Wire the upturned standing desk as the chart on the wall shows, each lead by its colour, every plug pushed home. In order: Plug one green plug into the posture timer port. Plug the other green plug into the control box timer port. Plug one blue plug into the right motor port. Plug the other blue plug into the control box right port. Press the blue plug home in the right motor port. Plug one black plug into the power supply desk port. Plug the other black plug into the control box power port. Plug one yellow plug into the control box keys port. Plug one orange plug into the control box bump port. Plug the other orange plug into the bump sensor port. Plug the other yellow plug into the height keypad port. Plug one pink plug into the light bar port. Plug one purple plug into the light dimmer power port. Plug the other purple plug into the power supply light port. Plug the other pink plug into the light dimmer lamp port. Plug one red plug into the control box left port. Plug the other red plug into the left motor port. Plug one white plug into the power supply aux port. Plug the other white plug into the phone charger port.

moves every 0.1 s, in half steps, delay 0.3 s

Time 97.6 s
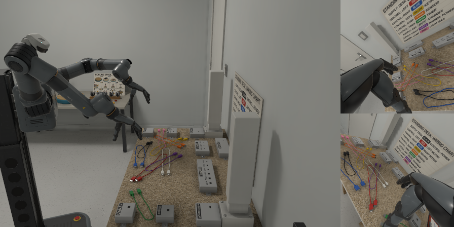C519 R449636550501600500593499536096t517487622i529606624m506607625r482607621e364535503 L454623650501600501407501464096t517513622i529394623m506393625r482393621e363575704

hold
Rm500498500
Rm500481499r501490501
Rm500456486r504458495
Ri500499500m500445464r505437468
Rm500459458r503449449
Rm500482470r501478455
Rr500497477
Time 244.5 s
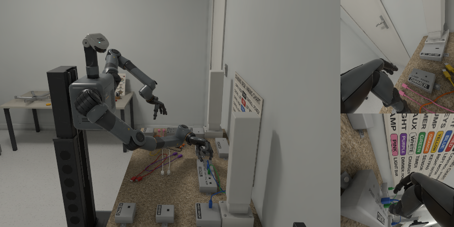C519 R549679576510558419592463485017t518523624i526569625m506544575r487541566e456645558 L485663702510599495445501417096t517513622i529394623m506393625r482393621e403564723

R448476449493468505500
R455482451493466505500
R460488451496466506500e449496395
R462492452496466506500
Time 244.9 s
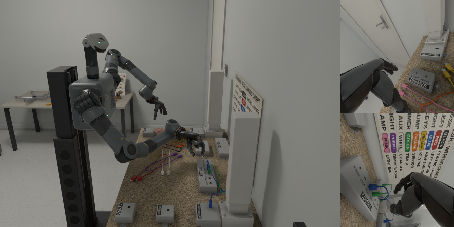C519 R537668568520557420593465498016t517524624i526569625m506544575r487541566e447653538 L485663702510599495445501417096t517513622i529394623m506393625r482393621e403564723

R467494453496466506500
R469496452498464505500
R471498451500464504500
R472500451499466503500
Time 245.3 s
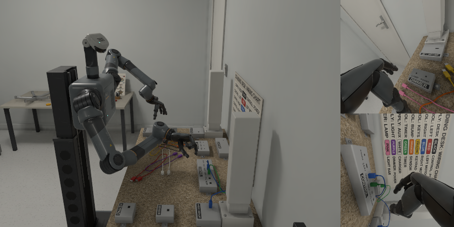C519 R529665559536556425592468520016t517524624i526569625m506544575r487541566e435653516 L485663702510599495445501417096t517513622i529394623m506393625r482393621e403564723

R475502452500466504500
R477502451500466504500e442414417
R481502450501466504500
R482504449503464503500
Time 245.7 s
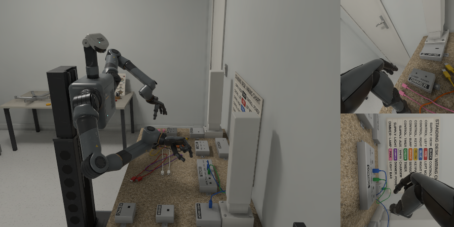C519 R522664548555556438583472548016t517524624i526569625m506544575r487541566e421644496 L485663702510599495445501417096t517513622i529394623m506393625r482393621e403564723

R484506448503464503500
R487504449503464503500
R489506449503464503500
R491508450503464503500
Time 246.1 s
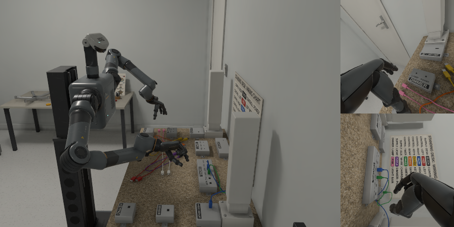C519 R517665538567558454569474567016t517524624i526569625m506544575r487541566e408625480 L485663702510599495445501417096t517513622i529394623m506393625r482393621e403564723

R492514441502464506500
R495520431502466506500
R497524426504468505500
R504524428506466504500
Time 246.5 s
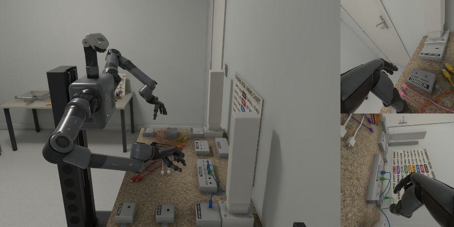C519 R515666529576561475549473583016t517524624i526569625m506544575r487541566e395616477 L485663702510599495445501417096t517513622i529394623m506393625r482393621e403564723

R515528423507468502500
R526532417507474502500
R536538420505484502500
R548540430
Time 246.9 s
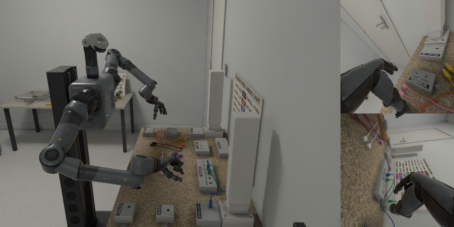C519 R513671515577564497527473592016t517524624i526569625m506544575r487541566e387633487 L485663702510599495445501417096t517513622i529394623m506393625r482393621e403564723

R558540445
R563538458498500501500
R564534471
R562528483
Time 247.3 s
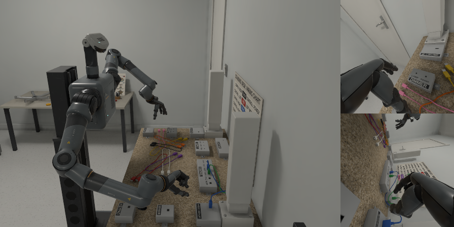C519 R519677500576564509515469594016t517524624i526569625m506544575r487541566e400637488 L485663702510599495445501417096t517513622i529394623m506393625r482393621e403564723

R557520491
R549512494
R538506498
R528502500
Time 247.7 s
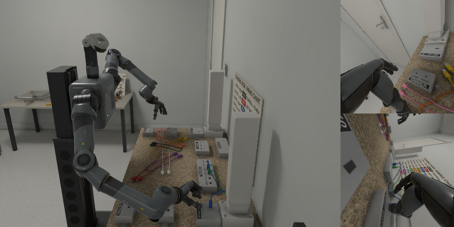C519 R534686491576564510514470594016t517524624i526569625m506544575r487541566e418639491 L485663702510599495445501417096t517513622i529394623m506393625r482393621e403564723

R517502500
hold
hold
Rt500501500
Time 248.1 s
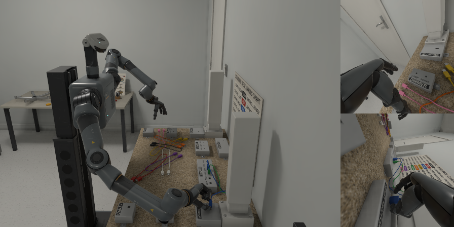C519 R543687491576565509514470594016t517524624i526569625m506544575r487541566e429639494 L485663702510599495445501417096t517513622i529394623m506393625r482393621e403564723

R500496500t500506500i500495500
R500492500
Rt500505500i500495500
Rt500500499i500495500
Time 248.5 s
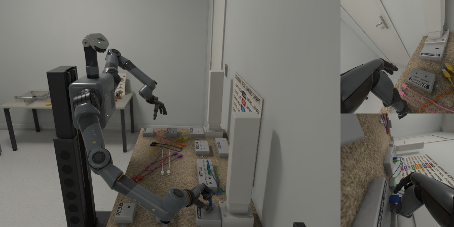C519 R544688490576565509514470594016t517524624i526569625m506544575r487541566e430639494 L485663702510599495445501417096t517513622i529394623m506393625r482393621e403564723

Ri500495500
R501500502t500499500i500497500
Rt501513497i499489496m500500499r500500499
Rt502524493i498480491m500500497r500500497
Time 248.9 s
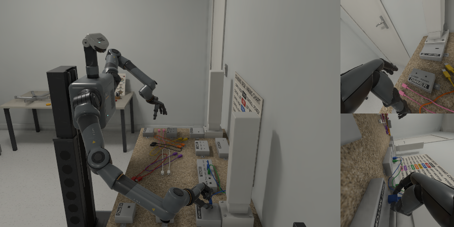C519 R544687490576565509515470594008t517529624i525563625m506544575r487541566e430638494 L485663702510599495445501417096t517513622i529394623m506393625r482393621e403564723

Rt503526491i499479490
Ri498478490m500500497r500500497
Rt504526490i498477489m500500497r500500497
Rt505529489i498474487m500500497
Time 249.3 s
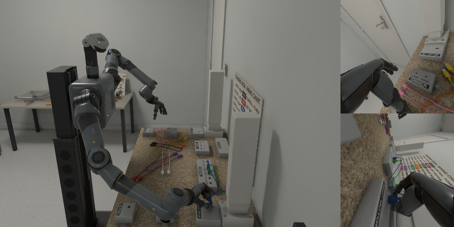C519 R544687490576565509515470594006t516529623i525560625m506544574r487541566e430638494 L485663702510599495445501417096t517513622i529394623m506393625r482393621e403564723

Rt506532487i498471485m500500497r500500497
Ri498471484m500500497
Rm500500497r500501497
Rt507532486m500500497
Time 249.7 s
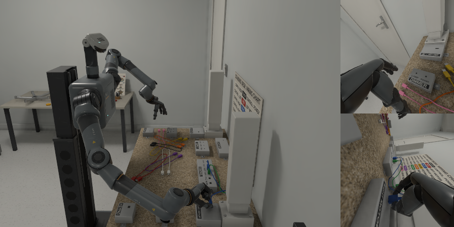C519 R544687490576565509515470594004t515531623i525560624m506544570r487541561e430638494 L485663702510599495445501417096t517513622i529394623m506393625r482393621e403564723

R501502497
R500504496m500501498r500501498
R500506496
R500508496
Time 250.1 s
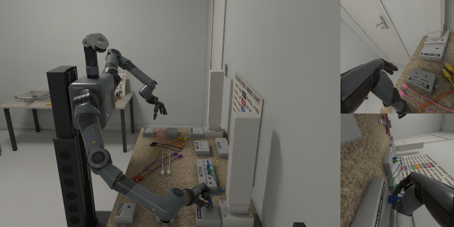C519 R544687490576565509515470594004t515531623i525560624m506544566r487542558e430638494 L485663702510599495445501417096t517513622i529394623m506393625r482393621e403564723

R500510496
R500512494
R500514494t508530487i498469484m500500499
R500514494
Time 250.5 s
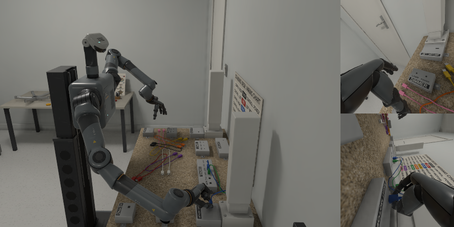C519 R544687490576564509514470594003t515533623i525561624m506545564r486543556e431638495 L485663702510599495445501417096t517513622i529394623m506393625r482393621e403564723

R500514494
hold
hold
R500516494
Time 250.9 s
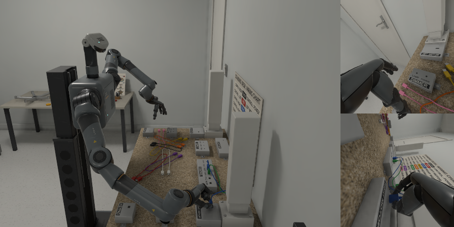C519 R544687490576564509514470594003t515533622i525561625m506545563r486543556e431638495 L485663702510599495445501417096t517513622i529394623m506393625r482393621e403564723

R497516493
R496518491
R496518491
R496520491
hold
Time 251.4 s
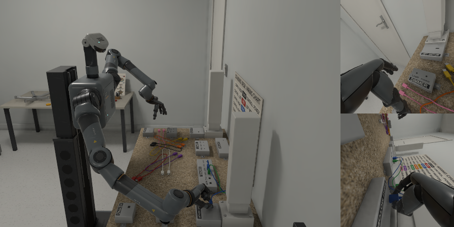C519 R544687490576564509514469594003t515533622i525561625m506545563r486543556e431638495 L485663702510599495445501417096t517513622i529394623m506393625r482393621e403564723

hold
R498520490t509528488
R498520488
hold
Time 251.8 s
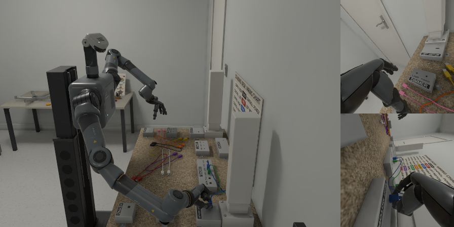C519 R543688490576564510514469594003t515534622i525562625m506545563r486543556e432639495 L485663702510599495445501417096t517513622i529394623m506393625r482393621e403564723

R498520488
hold
hold
R498516490
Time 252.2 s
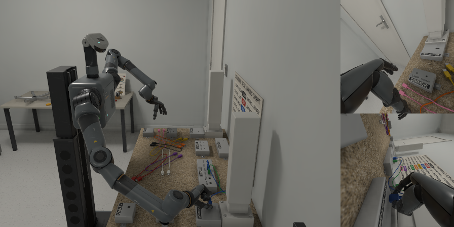C519 R543688489576564510513469594003t516534622i525562625m506545563r486543556e432639495 L485663702510599495445501417096t517513622i529394623m506393625r482393621e403564723

R499512492
R500510494
R499506496
hold
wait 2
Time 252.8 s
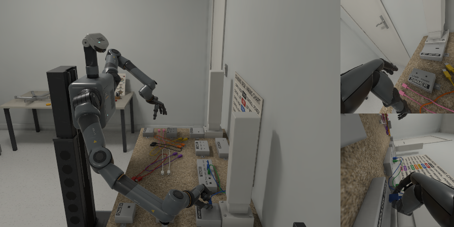C519 R543688489576564510514469594003t516534622i525562625m506545563r486543556e431638495 L485663702510599495445501417096t517513622i529394623m506393625r482393621e403564723

R498504494t506522492i498475489
R499500496t502508498i499491497
Rt500499500i500501500
hold
Rt500499500i500501500
Rt500498500i500501500
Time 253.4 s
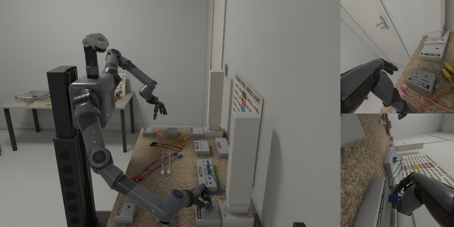C519 R543687489576564509514470594004t516533623i525562625m506545563r486543556e431638494 L485663702510599495445501417096t517513622i529394623m506393625r482393621e403564723

Rt500493500i500504499m500500502r500499502
Rm500499506r500499505
Ri500503499m500498507r500498507
Ri500500501m500499507r500498506
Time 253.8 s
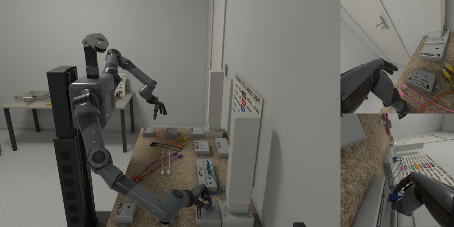C519 R543687489576565509514470594008t516531623i525567626m506545563r486542556e430638494 L485663702510599495445501417096t517513622i529394623m506393625r482393621e403564723

Rt501499501i500499501m500500506r500499505 Lm500512501r501507501
Lm500543489r503532498
Rr500500502 Li500501500m500558465r505561475
Lm500543456r504556450
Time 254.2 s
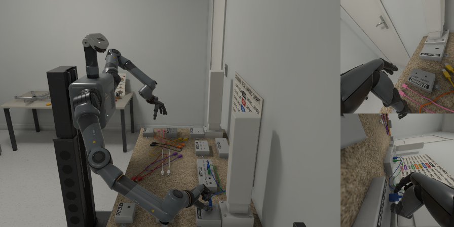C519 R543687489576565509515470594014t516525623i526570625m506543571r487540564e430638494 L485663702510599495445501417096t517513622i529394623m506393625r482393621e403564723

Rm500500501 Lm500519467r502531454
hold
Lm500502493r500501492
Lm500501495r500499495
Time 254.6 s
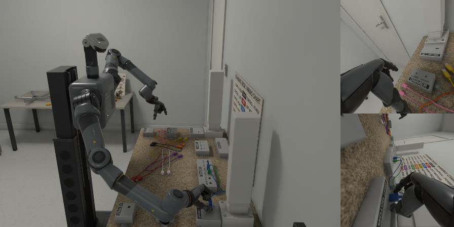C519 R543687489576565509515470594015t517525624i525568625m506544574r487540566e430638494 L485663702510599495445501417073t517513622i529395624m506451593r487454596e403564723

R494498500 L501494497t500495501i499510501
R479494502 L502480493500498500500t500490502i499515502
R462486502 L501472487500492500500t500489501i499515501
R445478502 L501474480500482500500t500488500i499513500
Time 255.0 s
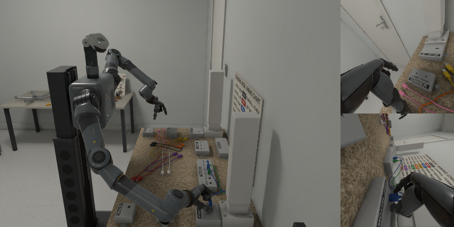C519 R543687489576565509514470594015t517525624i525568625m506543575r487540566e430638494 L485663702510599495445501417071t517513622i529396624m506456576r487460568e403564723

R439470504499502503500 L502482478499472498500t500488500i499511500
R443464509498508511500e423484472 L504488477499468498500t500487500i499511500
R456464515499512520500 L505490479499466498500t500486500i499512500
R470470516499516524500 L503492480497466499500t500489500i499512500
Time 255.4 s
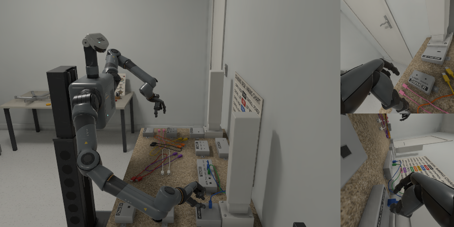C519 R536685490576565508515470594014t517525624i525568625m506543575r487540566e420638490 L485658700510599496450501413049t517500624i527413625m506456575r487460567e403564723

R480478514497518527500 L503494480497466497500t500491500i500506500
R484482515500518528500 L503494480499464496500t500493500i500504500
R484482515502518527500 L501496480499464496500t500501500i500504499r500500499
R486484514502520527500 L503498480499466496500t501489498i499516496m500500498r500500498
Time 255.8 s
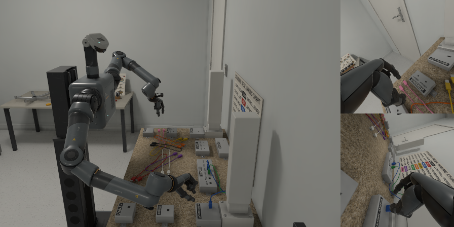C519 R525677492565576499529476593014t517525624i525568625m506543575r487540566e406632484 L486656695513599497477500403024t517483624i526429625m506456575r487460567e412568725

R486488514504520526500 L502500482500466496500t500497500i500499500m500499500r500500499
R487488516506520526500 L502500482501466497500t500491499i500504499m500500499
R485488517506522526500 L502500482499466498500t499501501i501492502m500500501r500500501
R484488515507522525500 L502500482499464496500
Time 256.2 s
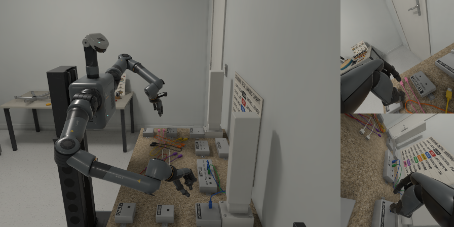C519 R521674495548587492547483587014t517525624i525568625m506543575r487540566e405619478 L486655691517599500503500400011t517476623i525440623m506456574r487460566e422572726

R482488515509522524500 L502500482500464496500
R479488517511522524500 L502500482500466496500e541514489
R475488518511522524500 L502502482500466496500
R474488521513522523500 L500502483500466496500
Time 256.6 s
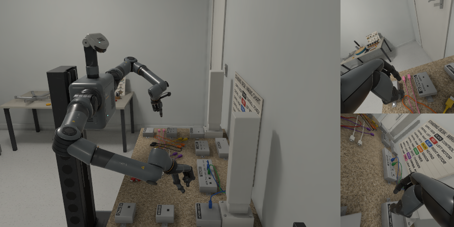C519 R517672499529595490563489577014t517525624i525568625m506543575r487540566e407606474 L486655688519598505529499404014t517475624i525433625m506456575r487460567e432577725

R470486529514522520500 L500504483500466496500
R464486535516522520500 L501504485501466497500
R458486540515520518500 L501504487503464497500
R450486543514516514500 L501504487502464495500
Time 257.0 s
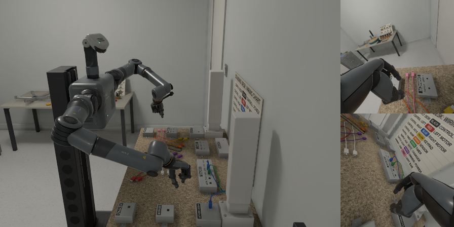C519 R511669504512599496576494565014t517525624i525568625m506543575r487540566e409595473 L486655685520597510553498415015t517475624i525432625m506456575r487460567e440580722

R449488541510510509500 L501504485502466495500
R459492537 L500502483503466497500e527504485
R474496523501502502500e514434518 L502504484503466497500e526494484
R490500506 L505504485503466497500e524492484
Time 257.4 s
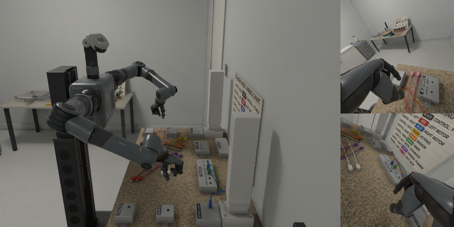C519 R501666513500600506585497553014t517525624i525568625m506543575r487540566e407583474 L486656682520597517573497432015t517475624i525432625m506456575r487460567e446584720

L503506486501466497500e520494486
R499500498 L502504484503466497500e518492486
L501504485503466497500
L501506487503466497500
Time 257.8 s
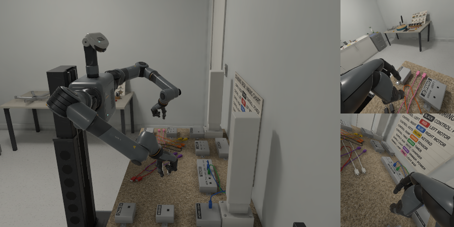C519 R497665517499600506586498552014t517525624i525568625m506543575r487540566e409570477 L486657679517596524588497453015t517475624i525432625m506456575r487460567e451585717

L502506489504464499500
L501506487504464499500e512506491
L501508487504466499500
L501508487504466499500
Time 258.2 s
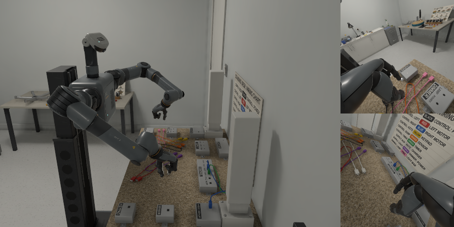C519 R497665517499600506586497552014t517525624i525568625m506543575r487540566e409569478 L485657677513595530596495474015t517475624i525432625m506456575r487460567e455585714

L502508489504466499500
L503508490504466499500
L502508489504466499500
L502508489504466500500
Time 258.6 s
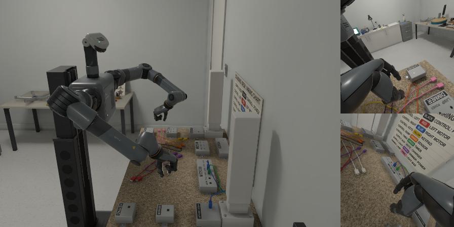C519 R497665517499600506585498552014t517525624i525568625m506543575r487540566e409569478 L485659674505593535600495500015t517475624i525432625m506456575r487460567e457587712

L502510489504466500500
L500510489504464500500
L500512489504464500500
L501512491504466500500
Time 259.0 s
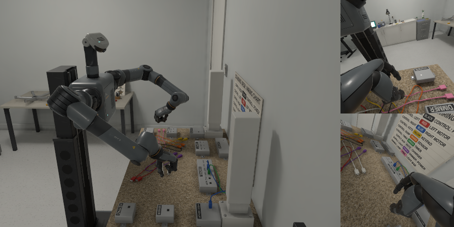C519 R497665517499600506586498552014t517525624i525568625m506543575r487540566e409569478 L485660671496592538597494525015t517475624i525432625m506456575r487460567e458589712

L502512489504466500500
L502512489504466500500
L501514491503466501500
L500514494503466501500
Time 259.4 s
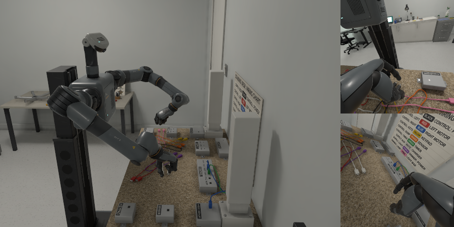C519 R497665517499600506586498552014t517525624i525568625m506543575r487540566e409569478 L484663669485591539587493549015t517475624i525432625m506456575r487460567e458592712

L500514494503464503500
L499518492503464503500
L501520491503466503500
L499520492503466503500
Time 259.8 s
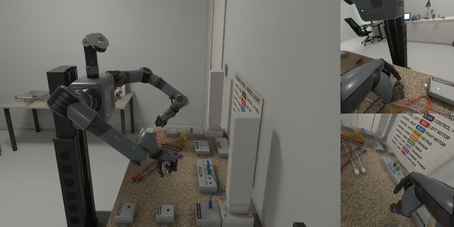C519 R497665517499600506586498552014t517525624i525568625m506543575r487540566e409569478 L484666666473589536569492572015t517475624i525432625m506456575r487460567e457594712

L498522494503466503500
L496524495503466503500
L494530496503466503500
L493538494501464504500
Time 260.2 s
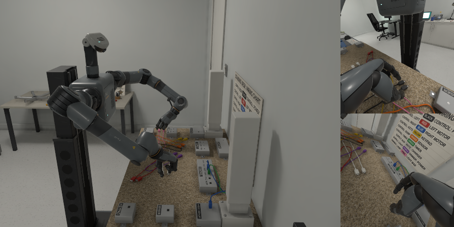C519 R497665517499600506586498552014t517525624i525568625m506543575r487540566e409569478 L483670663461587530548491587015t517475624i525432625m506456575r487460567e456596714

L493550492501470502500
L492564490501482502500
L493566492500492500500
L497552497
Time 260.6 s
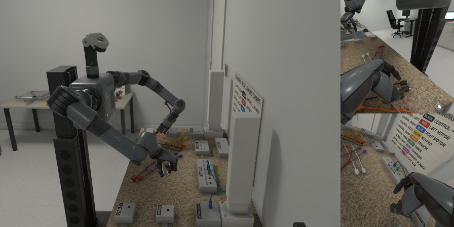C519 R497665517499600506586497552014t517525624i525568625m506543575r487540566e409569478 L482677661452585521524490596015t517475624i525432625m506456575r487460567e452599716

L498532501
L498514501500500500500
hold
L500500500
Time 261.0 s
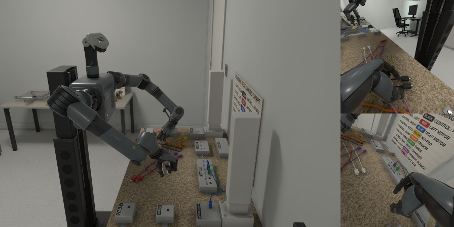C519 R497665517499600506586498552014t517525624i525568625m506543575r487540566e409569478 L481689660451585518519490598015t517475624i525432625m506456575r487460567e453605714

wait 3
R501498502
hold
hold
L498508501
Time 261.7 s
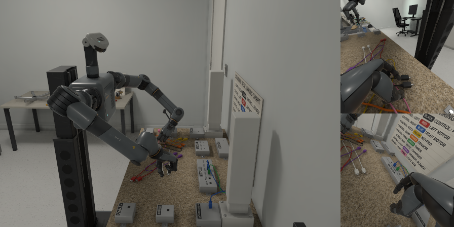C519 R497665517499600506586498552014t517525624i525568625m506543575r487540566e409569478 L481691660451585518519490598015t517475624i525432625m506456575r487460567e453606714

L497516499
L497520499
L500518500
L499514498
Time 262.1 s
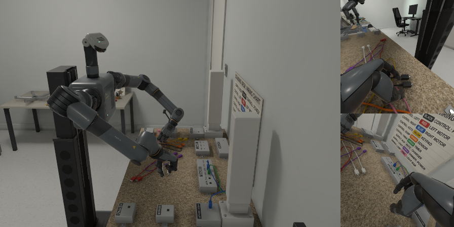C519 R497665517499600506586498552014t517525624i525568625m506543575r487540566e409569478 L480692660451585518519490598015t517475624i525432625m506456575r487460567e453607714

L499510496
L497506493
L496502489
L493500488
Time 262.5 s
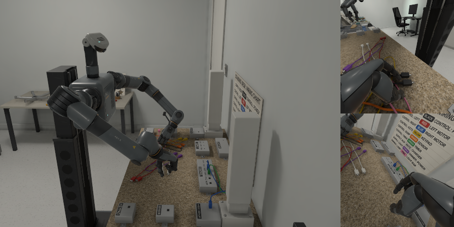C519 R497665517499600506586498552014t517525624i525568625m506543575r487540566e409569478 L480695659450585518519490598015t517475624i525432625m506456575r487460567e453609713

L491500488
L489500494
L487502501
L488502507t500498499
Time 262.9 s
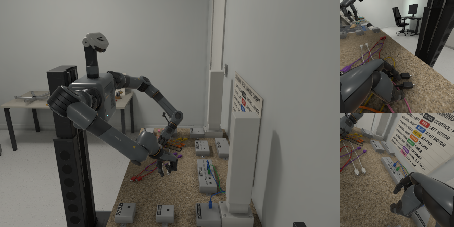C519 R497665517499600506586498552014t517525624i525568625m506543575r487540566e409569478 L479696657451585518519490598016t517476624i525432625m506456575r487460567e454609712

L488502513
L486504514
L488504513
L491504510t500502501
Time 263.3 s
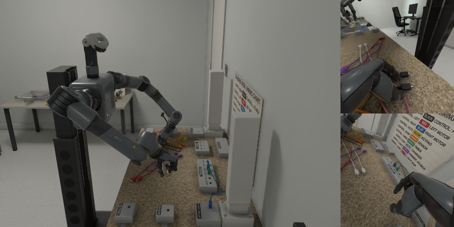C519 R497665517499600506586498552014t517525624i525568625m506543575r487540566e409569478 L477696657451585519519490598014t517475623i525432625m506456575r487460567e453609713

L494504507
Lt500504501
hold
Lt500505501
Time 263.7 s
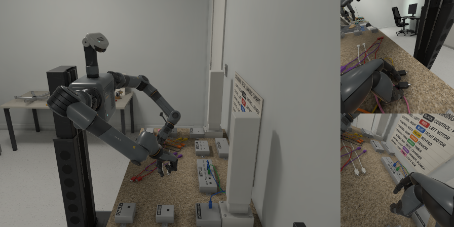C519 R497665517499600506586497552014t517525624i525568625m506543575r487540566e409569478 L475696659451585518519490598012t517473623i525432625m506456575r487460567e451608715

Lt500505501
Lt500506501
hold
Lt499506501
